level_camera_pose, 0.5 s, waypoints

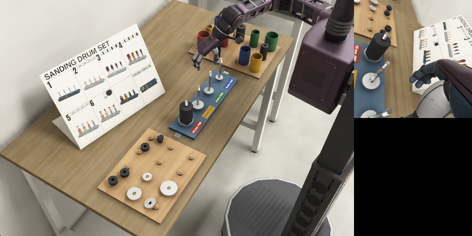R 106 949 1122, 0 100 0, -92 0 -38, 60, tips 13 3 105, 20 75 105, 5 76 105, -8 34 56, -18 33 50. Base. Camera 1107, 0 74 67, 100 0 0
R527737530500600500408500462060t500500500i500500500m500500500r500500500l500500500 B500500500

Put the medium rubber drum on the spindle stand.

R549738576500600500406500465060t500499500i500501499m500500499
